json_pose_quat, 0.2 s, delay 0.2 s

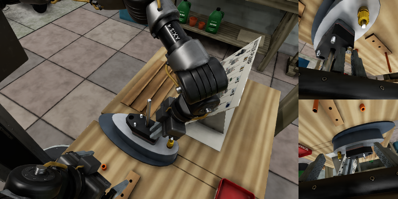R 469 -8 992, 17 56 -81, -96 29 0, 110. L 544 160 947, -44 -16 -88, 35 -94 0, 14. Base. Camera 602 -128 1468, -18 61 -77, 94 34 5
{"right": {"position": [0.469, -0.008, 0.992], "rotation": [0.248, -0.565, 0.765, 0.185], "gripper": 0.110}, "left": {"position": [0.544, 0.160, 0.947], "rotation": [0.041, 0.956, 0.171, -0.237], "gripper": 0.014}, "base": [0.000, 0.000, 0.000]}

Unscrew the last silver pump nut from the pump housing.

{"right": {"position": [0.469, -0.009, 0.992]}, "left": {"position": [0.544, 0.159, 0.947], "rotation": [0.041, 0.956, 0.169, -0.237], "gripper": 0.022}}
